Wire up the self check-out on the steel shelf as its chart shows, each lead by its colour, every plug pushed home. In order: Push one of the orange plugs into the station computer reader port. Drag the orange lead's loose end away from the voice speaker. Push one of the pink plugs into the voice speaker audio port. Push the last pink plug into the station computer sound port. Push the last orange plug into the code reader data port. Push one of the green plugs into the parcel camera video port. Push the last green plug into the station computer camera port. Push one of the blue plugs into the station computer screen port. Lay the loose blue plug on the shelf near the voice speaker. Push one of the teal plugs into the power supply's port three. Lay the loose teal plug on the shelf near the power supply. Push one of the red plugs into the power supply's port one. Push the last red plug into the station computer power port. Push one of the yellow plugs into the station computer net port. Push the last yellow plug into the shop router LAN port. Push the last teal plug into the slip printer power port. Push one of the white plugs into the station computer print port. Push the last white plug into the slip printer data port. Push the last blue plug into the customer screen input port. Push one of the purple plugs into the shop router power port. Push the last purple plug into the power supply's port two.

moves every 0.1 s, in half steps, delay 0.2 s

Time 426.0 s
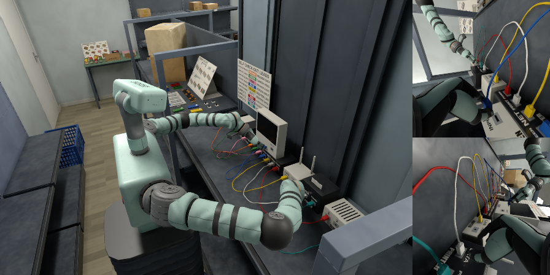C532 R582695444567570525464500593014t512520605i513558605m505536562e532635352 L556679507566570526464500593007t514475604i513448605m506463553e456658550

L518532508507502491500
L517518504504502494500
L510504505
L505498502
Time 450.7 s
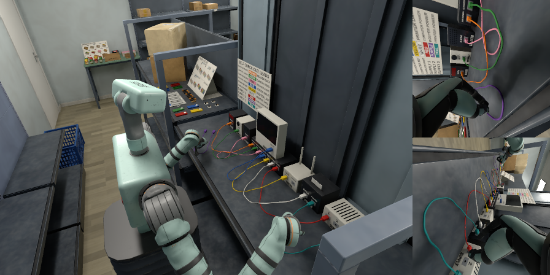C532 R568688392569572510485500599014t512520605i513558605m505536562e492690331 L475705558467581549417500444000t512469605i514453607m505463559e412711510

L504472573505534502500i499492499m500500502
L506478573506534500500m500500501
L506484573506534500500
L507488574504534500500
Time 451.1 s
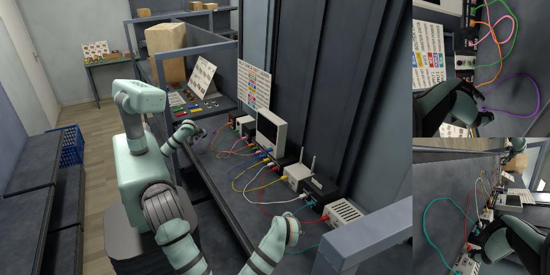C532 R568688393569572510485500599014t512520605i513558605m505536562e492690331 L477699576481578559405500470017t513481604i513440605m505463562e406704526

L509492574506534500500
L508496572508534499500
L509500574508536499500
L511502573506536500500
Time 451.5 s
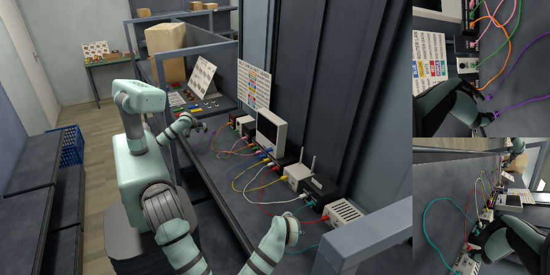C532 R567688393569572510485500599014t512520605i513558605m505536562e492690331 L479698591494576565400499491017t513481604i513440605m505463563e398694537

L510502571506534500500
L508502566507530497500e506470526
L507502551506524498500e511482517
L504502533504516499500e509488514
